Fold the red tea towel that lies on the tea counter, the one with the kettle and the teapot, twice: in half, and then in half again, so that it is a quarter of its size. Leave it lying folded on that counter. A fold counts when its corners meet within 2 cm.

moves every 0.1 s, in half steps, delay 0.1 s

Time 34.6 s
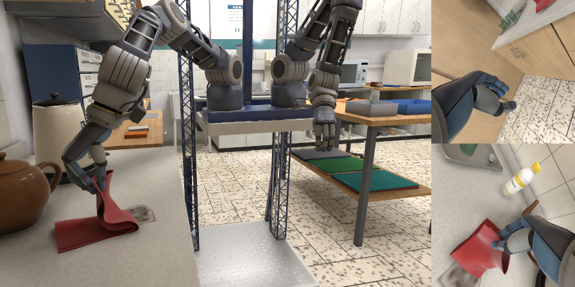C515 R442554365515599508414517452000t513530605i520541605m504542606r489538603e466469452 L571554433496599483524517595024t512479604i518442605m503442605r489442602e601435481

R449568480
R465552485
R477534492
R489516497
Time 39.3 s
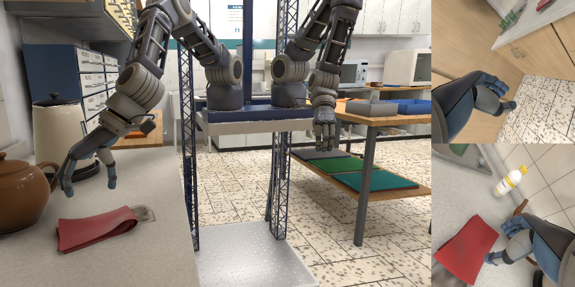C515 R442554373496600497413495451059t513503604i517576605m504575605r489576602e470461453 L571554433496599483524517595024t512479604i518442605m503442605r489442602e601435481

R595476543496502510500
R596476542496502510500
R595478543496500510500
R594478542496500510500
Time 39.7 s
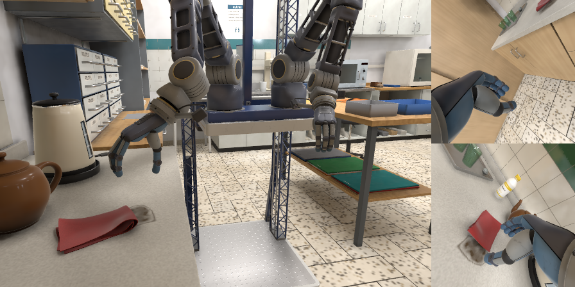C515 R462549382488599493414486452060t513503604i517576605m504575605r489576602e483448456 L571554433496599483524517595024t512479604i518442605m503442605r489442602e601435481

R586480538494500509500
R567484529496500507500
R545488522
R524492513
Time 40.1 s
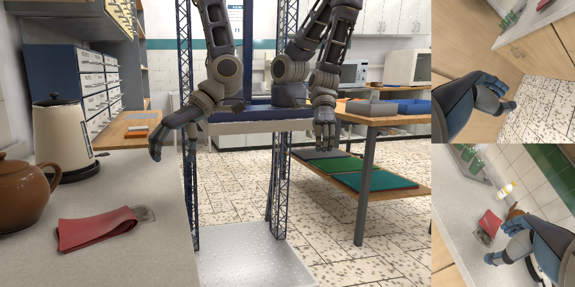C515 R478545389482598489415479452060t513503604i517576605m504575605r489576602e495441458 L571554433496599483524517595024t512479604i518442605m503442605r489442602e601435481

R507496504500500500500
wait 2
R500498503
hold
R499498504
R499500504
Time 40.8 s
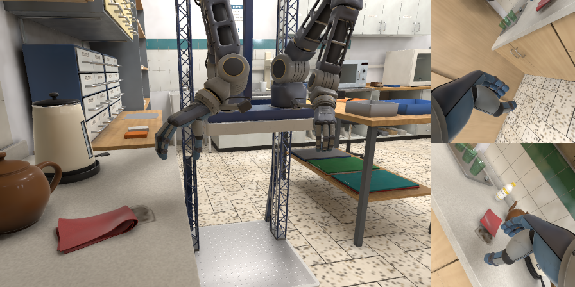C515 R480544390482598489415479452060t513503604i517576605m504575605r489576602e496440458 L571554433496599483524517595024t512479604i518442605m503442605r489442602e601435481

hold
hold
hold
hold
